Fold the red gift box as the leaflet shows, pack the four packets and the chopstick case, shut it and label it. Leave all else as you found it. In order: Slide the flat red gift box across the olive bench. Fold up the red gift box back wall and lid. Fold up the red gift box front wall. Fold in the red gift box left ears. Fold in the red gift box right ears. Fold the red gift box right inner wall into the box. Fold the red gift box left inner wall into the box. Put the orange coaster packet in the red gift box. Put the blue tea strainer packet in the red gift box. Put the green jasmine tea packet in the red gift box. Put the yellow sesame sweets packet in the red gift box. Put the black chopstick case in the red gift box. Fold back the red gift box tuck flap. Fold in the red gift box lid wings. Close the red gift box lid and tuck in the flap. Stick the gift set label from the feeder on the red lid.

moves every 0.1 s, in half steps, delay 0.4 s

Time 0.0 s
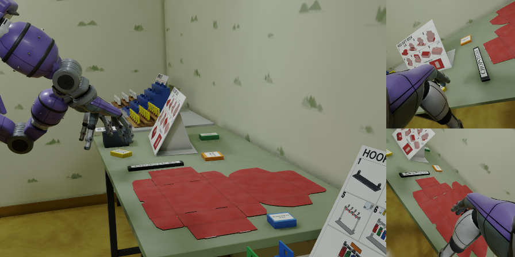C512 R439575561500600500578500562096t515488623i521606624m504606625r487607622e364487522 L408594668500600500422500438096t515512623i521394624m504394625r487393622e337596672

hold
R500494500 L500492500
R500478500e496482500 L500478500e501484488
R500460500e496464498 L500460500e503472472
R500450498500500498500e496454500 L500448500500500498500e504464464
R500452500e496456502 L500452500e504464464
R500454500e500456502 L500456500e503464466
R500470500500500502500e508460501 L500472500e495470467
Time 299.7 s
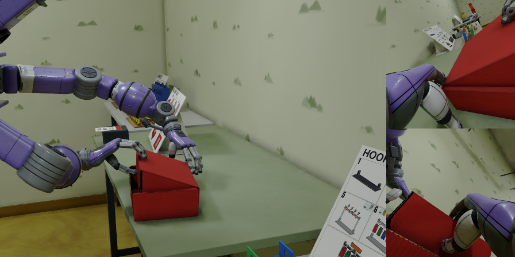C512 R458596577585552504552415502043t514518625i521576625m504576625r488577622e414575502 L488614614499597475431517571096t515512623i521394624m504394625r487393622e407543650

R502500500500498502500t503501500
R500498498498496514500
R498496496497492528500 Li500501500
R495496495496488534500t502501499
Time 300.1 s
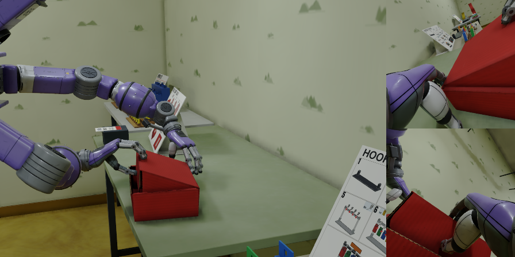C512 R458596577585552504552415502044t514517625i521576625m504576625r488577622e414575502 L488614614499597475431517571096t515512623i521393624m504394625r487393622e407543650

R493496495498488534500
R493496495498490536500t501502499e507470475
R491498495496492536500t499504500i500498500r500495500 Li501497499
R488504497494496532500t499507500i500496500m500497500
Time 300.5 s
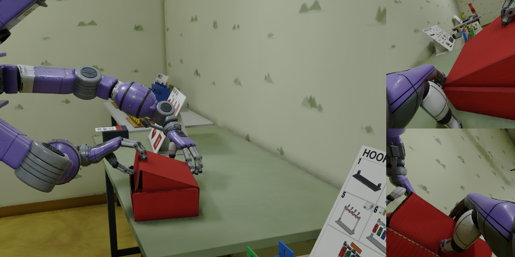C512 R457596577575566507565425507046t516516625i521577625m504577625r488577622e414572497 L489614614499597475431517571096t515512623i521395625m504394625r487393622e407543650

R486512498497498528500
R490522499498500520500t499497501i500499500m500499500r500503500 Li500497499
R492530499499500512500
R494530499499500506500t499495500m500499499e496506500
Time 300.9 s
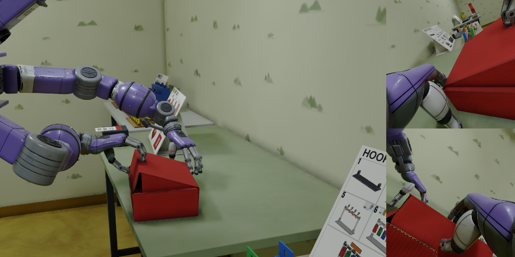C512 R454596576556583509582444513042t516520624i521577625m504577626r488574622e416567493 L488614614499597475432517571096t515512623i521397625m504394625r487393622e407543650

R496530498r500501500e496506500
R498532498m500497499
R496532498
R498518500
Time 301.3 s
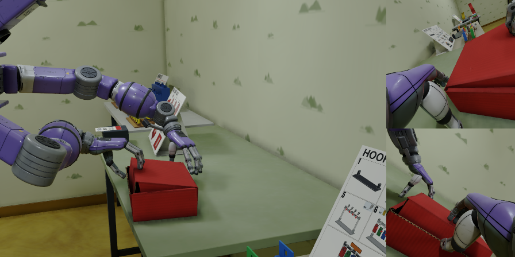C512 R452601576547588508587453514044t515518625i521576625m504578626r488577622e415568493 L488614614499597475432517571096t515512623i522394624m504394625r487393622e407543650

Rm500497500
R500502500
Rm500496500
R500502500
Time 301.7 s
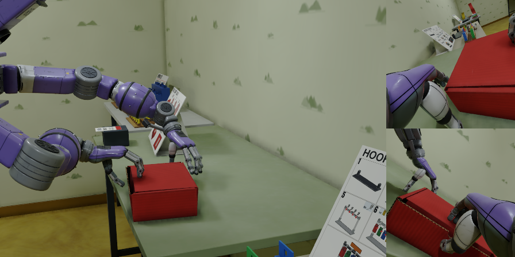C512 R451607575547588508587453514044t515518624i521576625m504577625r487577622e414570492 L488614614499597475432517571096t515512623i522394624m504394625r487393622e407543650

hold
R500504500
R500506502
R500508502
L502498502
R498496502 L506488519
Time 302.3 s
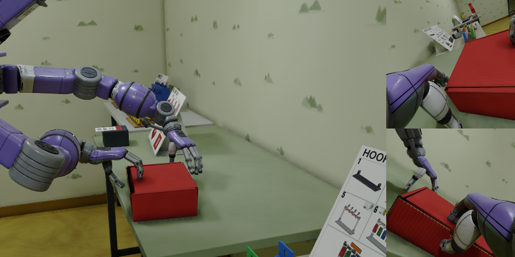C512 R451607575547588508587452514044t515518624i521576625m504577625r487577622e413571492 L488614614499597475432517571096t515512623i522394624m504394625r487393622e407543650

R498482502 L510474537498498498500
R498458498e510478497 L496454554495496491500
R499442490500500502500m500501500e513466490 L476438564494494485500
R508440469498494504500m500502500 L459434570492490483500
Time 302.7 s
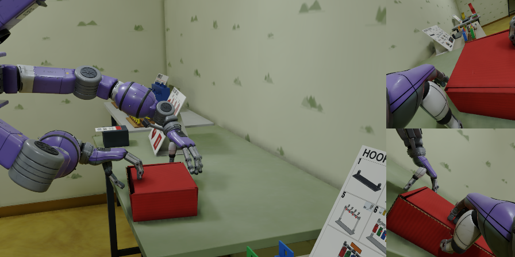C512 R451607575547588508587452514043t515518624i521576625m504576625r487577622e413571493 L489613615499597475432517571096t515512623i522394624m504394625r487393622e407543650

R519446440497488506500 L449436572490490481500
R530462419497482508500 L441448570488490478500
R535472406497478510500m500501500e445432385 L433458573486490478500
R536478400495476511500e433428387 L425470574487488476500
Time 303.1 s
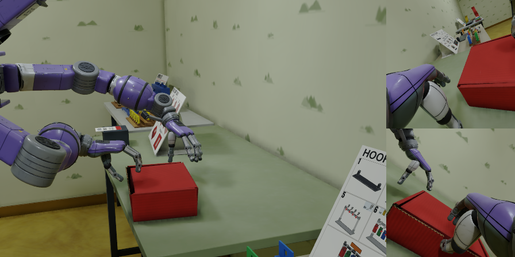C512 R451598574546589508587454515042t515518624i521576625m504574625r487577622e415565489 L487603627508596472431525568096t515512623i522394624m504394625r487393622e398535665

R534478401495476511500e427436405 L419478573487488476500
R534480401497478512500e427446423 L417488571487488476500
R534482401497478510500e431450439 L419492569487488476500
R538482398497478510500 L419496569487488476500
